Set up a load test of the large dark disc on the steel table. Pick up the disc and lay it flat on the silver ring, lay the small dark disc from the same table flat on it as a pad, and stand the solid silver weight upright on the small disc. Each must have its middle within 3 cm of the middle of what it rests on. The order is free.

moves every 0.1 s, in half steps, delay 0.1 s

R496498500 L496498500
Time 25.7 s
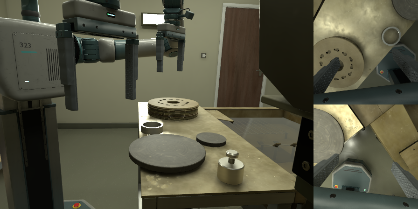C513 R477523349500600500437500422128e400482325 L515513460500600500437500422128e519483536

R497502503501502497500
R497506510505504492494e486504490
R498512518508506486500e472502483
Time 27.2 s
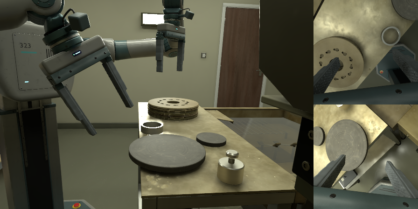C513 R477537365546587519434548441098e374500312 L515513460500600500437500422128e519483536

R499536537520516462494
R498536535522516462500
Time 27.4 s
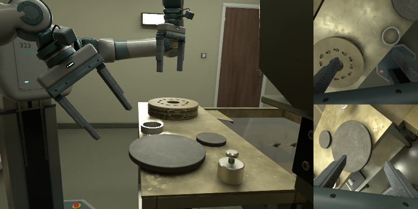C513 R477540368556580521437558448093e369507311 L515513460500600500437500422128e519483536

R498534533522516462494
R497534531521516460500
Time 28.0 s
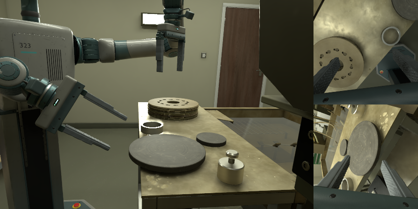C513 R477550376582552524456584469076e352533315 L515513460500600500437500422128e519483536

R496534523519514465495
R495530521517514466500e443632586
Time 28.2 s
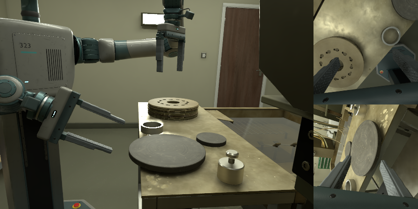C513 R477553378588541523464590476071e347543319 L515513460500600500437500422128e519483536

R494530517518514468496e441638604
R492532514516514468500e440638619
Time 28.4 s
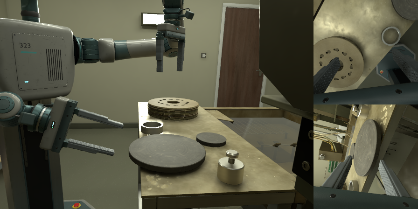C513 R477555380593531521472594483066e343553325 L515513460500600500437500422128e519483536

R493530511515514471497e445632632
R493528509513512473500e454618637
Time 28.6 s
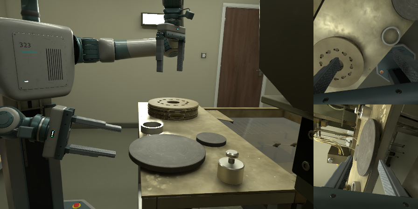C513 R477558381596522519480597488062e337565335 L515513460500600500437500422128e519483536

R495526508512512476500e460600633
R496524506511510479500e469578616
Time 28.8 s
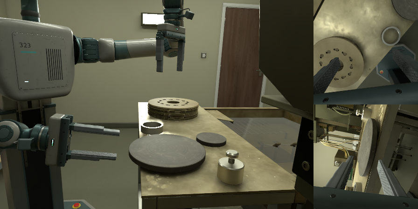C513 R476561382598513517488599493059e333576346 L515513460500600500437500422128e519483536

R496520506510510481500
R495514504508508486500
